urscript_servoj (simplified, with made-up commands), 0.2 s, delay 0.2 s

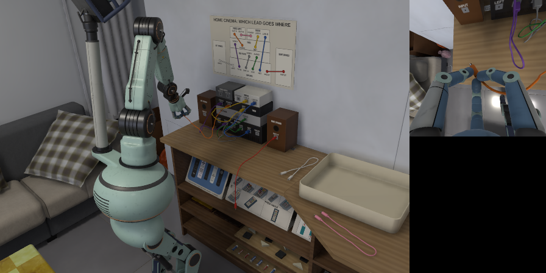R joints -30 17 133 33 -13 118, 414 233 177, 51 22 -83, -42 -78 -47, 7, tips 0 -17 147, 9 2 137, -8 2 136. Torso joints 277. Base. Camera -714 -1109 923, 61 65 -45, 70 -71 -7
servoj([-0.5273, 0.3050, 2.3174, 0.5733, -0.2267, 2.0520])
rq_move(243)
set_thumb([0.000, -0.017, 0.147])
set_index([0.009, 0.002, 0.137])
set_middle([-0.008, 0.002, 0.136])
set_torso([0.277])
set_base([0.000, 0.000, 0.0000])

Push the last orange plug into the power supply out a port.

servoj([-0.5431, 0.2377, 2.4116, 0.6518, -0.5440, 2.2973])
rq_move(255)
set_index([-0.001, 0.000, 0.131])
set_middle([0.002, 0.000, 0.130])
